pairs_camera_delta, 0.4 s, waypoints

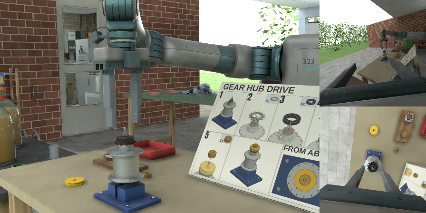R -84 31 867, 1 99 13, 72 -10 69, 62. L 550 -42 534, -97 9 21, 20 -16 97, 128. Base. Camera 333, -1 -99 -12

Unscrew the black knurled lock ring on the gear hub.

R: position x=+1 y=+14 z=+1 rotation rx=-0.1 ry=-0.2 rz=+0.0 | L: position x=+0 y=+0 z=+0 | base forward=+0 left=+0 turn_left=+0.0
